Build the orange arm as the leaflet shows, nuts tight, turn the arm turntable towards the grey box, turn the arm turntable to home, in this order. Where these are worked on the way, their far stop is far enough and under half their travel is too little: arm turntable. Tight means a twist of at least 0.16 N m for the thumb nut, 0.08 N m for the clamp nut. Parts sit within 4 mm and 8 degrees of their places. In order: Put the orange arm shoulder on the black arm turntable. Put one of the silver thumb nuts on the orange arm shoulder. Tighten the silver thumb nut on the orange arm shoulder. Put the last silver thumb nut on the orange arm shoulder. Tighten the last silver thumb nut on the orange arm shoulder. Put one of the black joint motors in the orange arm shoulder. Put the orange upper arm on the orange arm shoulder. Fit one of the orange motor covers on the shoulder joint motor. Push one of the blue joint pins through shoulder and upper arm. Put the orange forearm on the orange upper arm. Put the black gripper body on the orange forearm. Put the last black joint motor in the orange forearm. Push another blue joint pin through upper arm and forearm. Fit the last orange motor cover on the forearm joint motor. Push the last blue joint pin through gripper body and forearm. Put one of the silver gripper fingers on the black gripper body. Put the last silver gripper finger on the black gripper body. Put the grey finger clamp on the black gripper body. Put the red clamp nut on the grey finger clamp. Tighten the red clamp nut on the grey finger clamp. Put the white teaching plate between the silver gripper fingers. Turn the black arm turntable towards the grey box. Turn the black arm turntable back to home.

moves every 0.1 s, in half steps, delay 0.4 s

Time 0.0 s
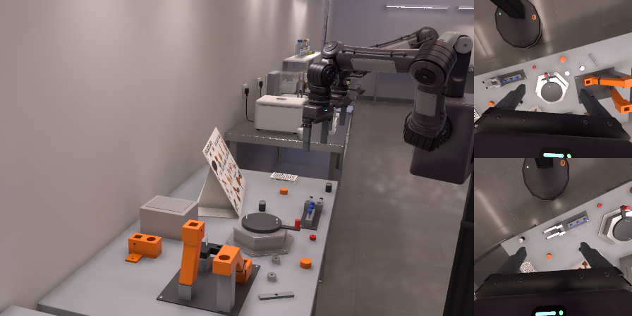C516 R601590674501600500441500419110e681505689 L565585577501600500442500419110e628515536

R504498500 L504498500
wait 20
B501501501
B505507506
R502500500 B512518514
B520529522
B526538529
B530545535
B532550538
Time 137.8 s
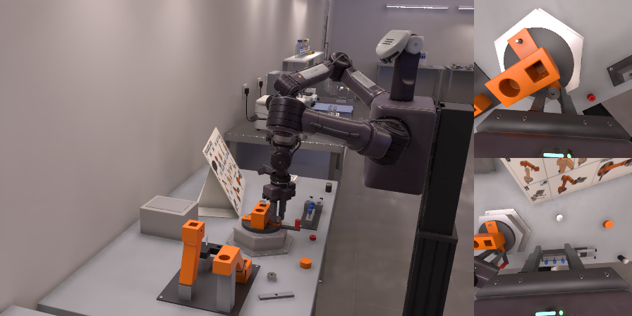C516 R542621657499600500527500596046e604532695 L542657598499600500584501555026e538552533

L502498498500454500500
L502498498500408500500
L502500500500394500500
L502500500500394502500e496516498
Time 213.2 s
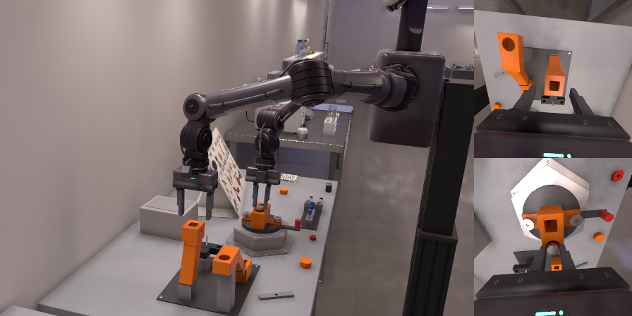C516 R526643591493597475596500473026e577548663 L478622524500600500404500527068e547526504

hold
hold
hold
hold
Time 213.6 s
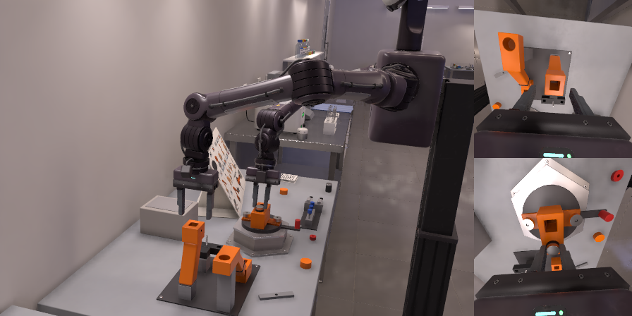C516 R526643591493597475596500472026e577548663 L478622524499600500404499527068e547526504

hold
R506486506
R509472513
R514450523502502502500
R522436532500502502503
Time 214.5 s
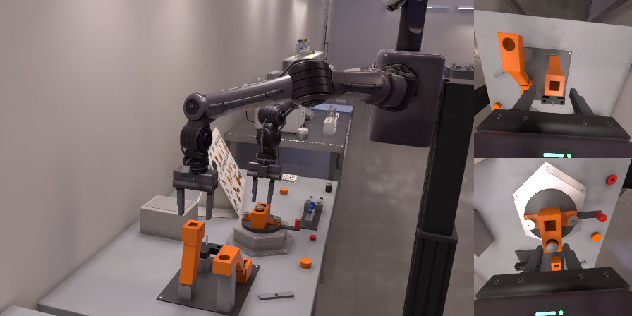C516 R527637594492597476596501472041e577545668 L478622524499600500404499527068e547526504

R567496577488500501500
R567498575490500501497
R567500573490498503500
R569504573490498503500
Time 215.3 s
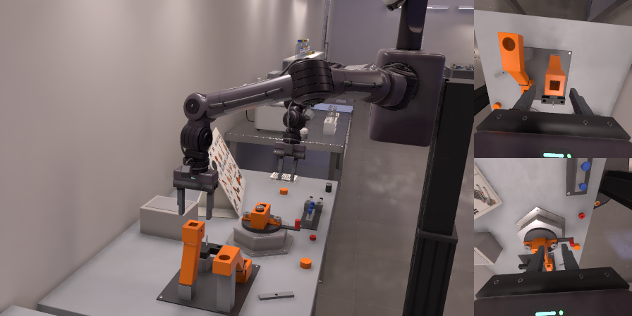C516 R551628625488592463596501472034e603542709 L478622524500600500404500527068e547526504

R570516557488500503507
R562514551490500503500
R547512540492500503500
R534508529494500502500
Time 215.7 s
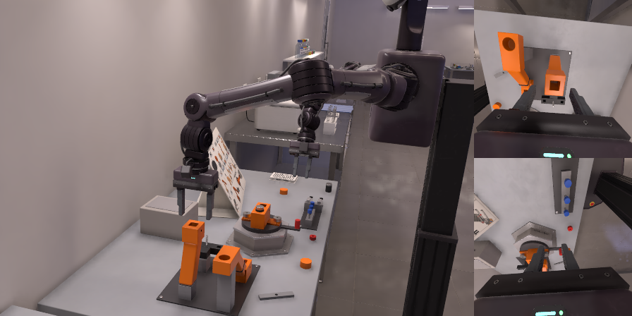C516 R567631640486588454596500472034e628542722 L479622524500600500404500527068e547526504

R517504515
hold
hold
hold
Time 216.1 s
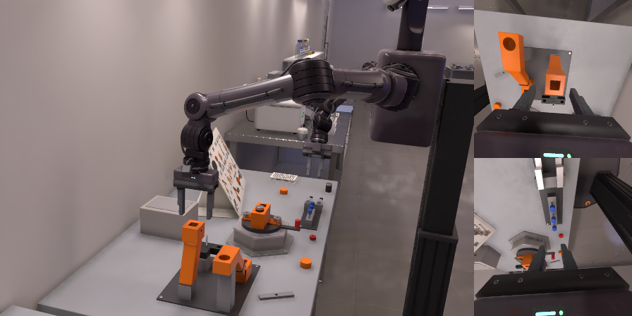C516 R580634652484583447596501472031e649541725 L479622524499600500404499527068e547526504

hold
hold
L502504500500500500503
L500512500500500500496
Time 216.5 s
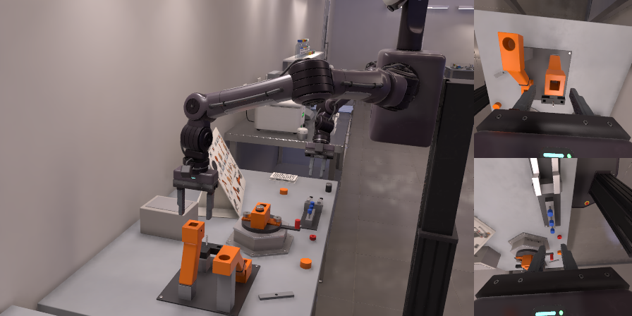C516 R582635654484583446596500472031e652541725 L478622524499600500404500527068e547526504

L500520500
L500526500500500500494
L500528500
L500526500500500500494
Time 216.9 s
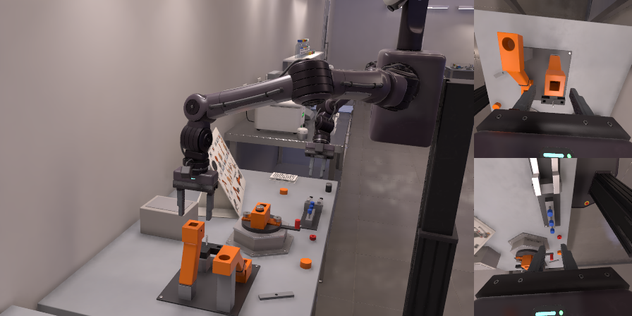C516 R582635654484583446596500472031e651541725 L478623524500600500404500527068e546526504

L502526500
L502526500
L502522500
L504516500
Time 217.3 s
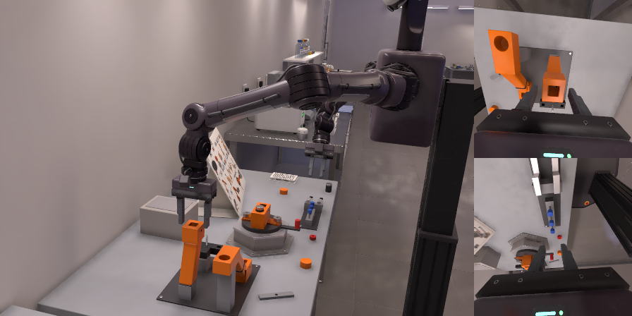C516 R582635654484583446596500472031e651541725 L478629524500600500404500527059e545529506

L504506500
L504500500498500500503
hold
hold
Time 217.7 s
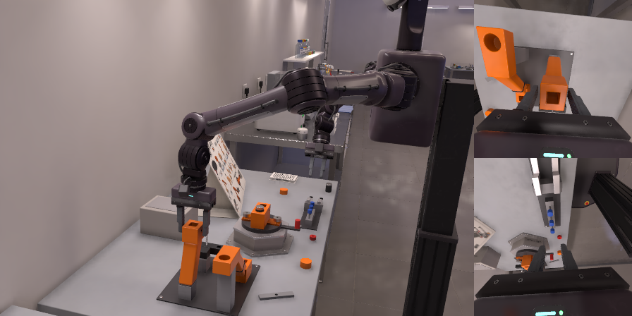C516 R582635654484583446596500472031e651541725 L477635524500600500404500527059e544532508

hold
L502498498500500502503
L502498498502500502496
L504498500502500500500
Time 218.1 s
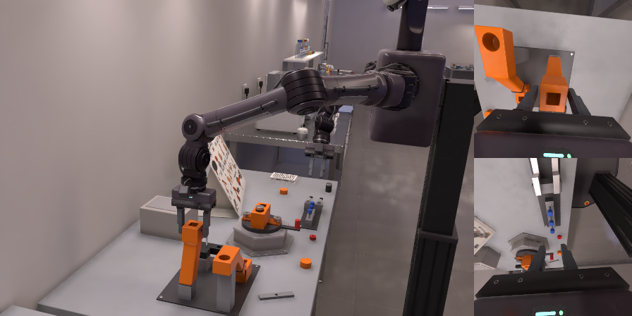C516 R582635654484583446596500472031e651541725 L477636524500600499404500527059e544533508

hold
hold
hold
L502498500500500500494
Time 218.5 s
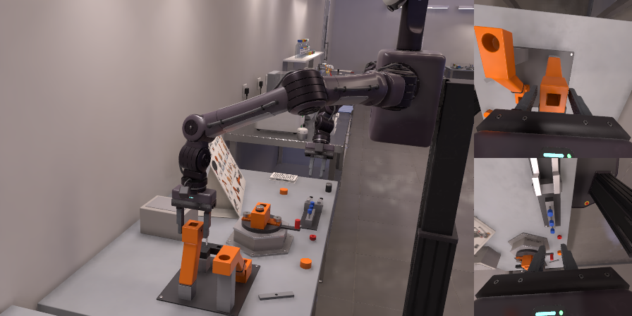C516 R582635654484583446596500472031e651541725 L477636524499600500404499527062e544533507

hold
L502498500
hold
L502496500500500500460
L502496500500500500460
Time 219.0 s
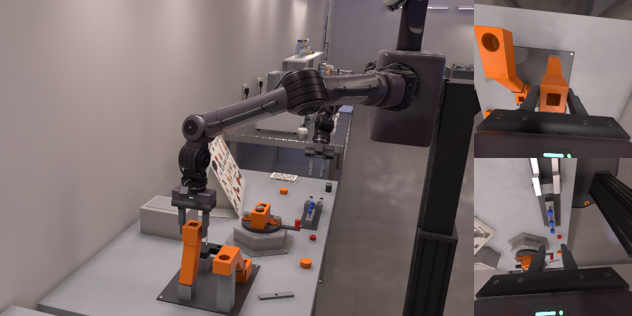C516 R582635654484583446596500472031e651541725 L477636524500600500404500527052e544533508

L502498500500500500490
L504498500498500500490
L504498500498500502490
hold
L504496500500500500500
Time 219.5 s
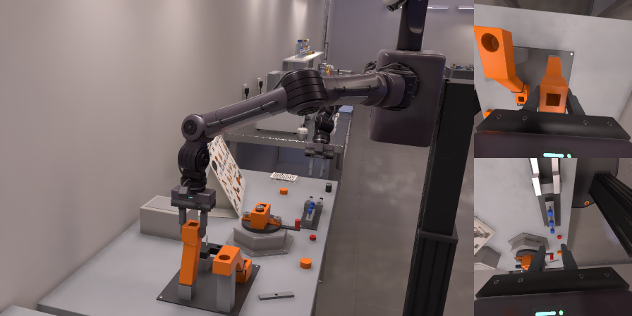C516 R582635654484583446596500472031e651541725 L477636524500600500404500527046e544533508

hold
hold
hold
hold
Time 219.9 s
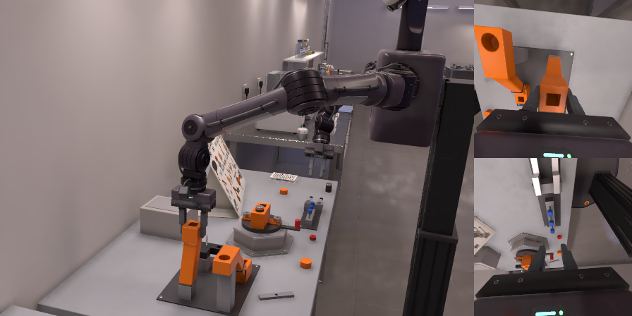C516 R582635654484583446596500472031e651541725 L477636524500600500404500527046e544533508

hold
L502494500
L502492500
L504490500
L504488500
L504488500
L502486500
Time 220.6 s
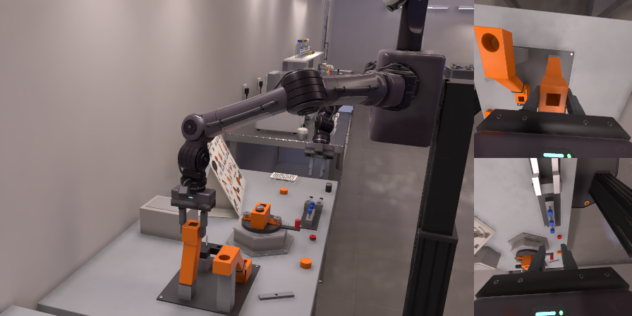C516 R582635654484583446596500472031e651541725 L477635524500600500404500527046e544533508

L502486500
L502486500
L504486500
L504486500
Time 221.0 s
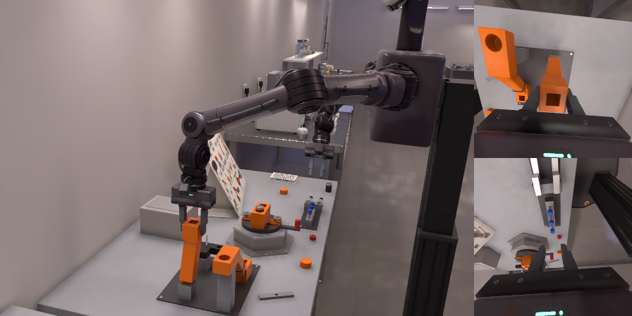C516 R582635654484583446596500472031e651541725 L477634524500600500404500527046e544532507

L504486500
L504486500
L502488500
L502488500
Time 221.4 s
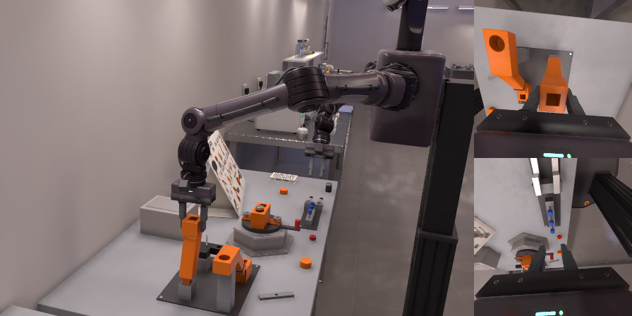C516 R582635654484583446596500472031e651541725 L477631524500600500404500527046e544531507

L504488500
L504488500
L504488500
L502488500
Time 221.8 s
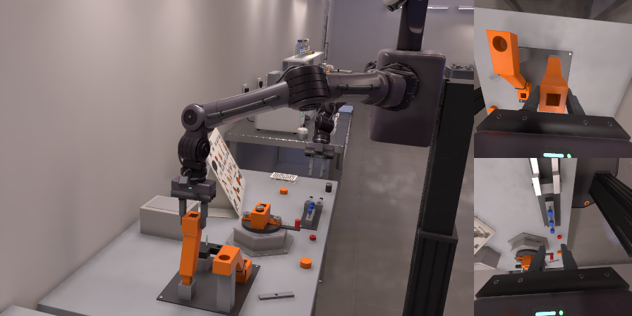C516 R582635654484583446596500472031e651541725 L477629524500600500404500527046e545530506

L502490502
hold
hold
hold
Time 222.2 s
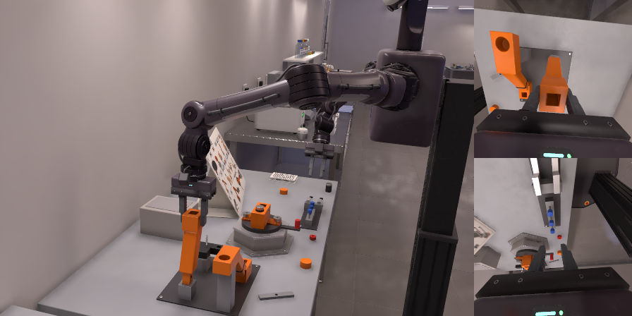C516 R582635654484583446596500472031e651541725 L477627524500600500404500527046e545529506

L506480504
L507462509
L509444517
L512430527e502468504
L519426541
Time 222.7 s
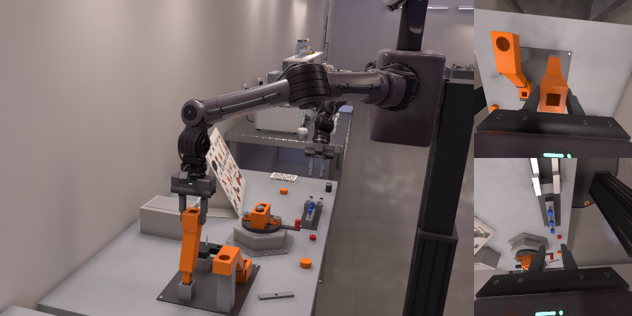C516 R582635654484583446596500472031e651541725 L477626524500600500404500527046e545529506

L528430556
L535448571
L540466581e495476518
L544480583e492474523
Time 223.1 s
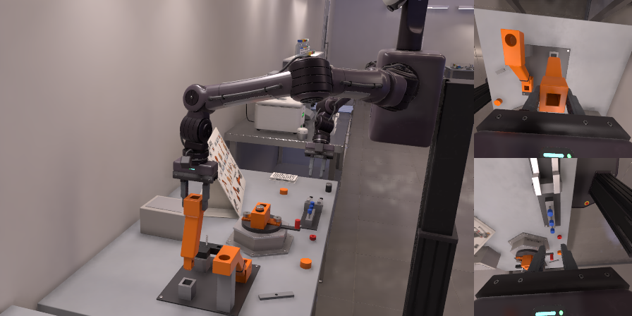C516 R582635653484583446596500472031e651541725 L478615528500600500404500527046e547524504

L546484586e490482525
L548488586e488482531
L548488586e485476537
L548488584e485480539
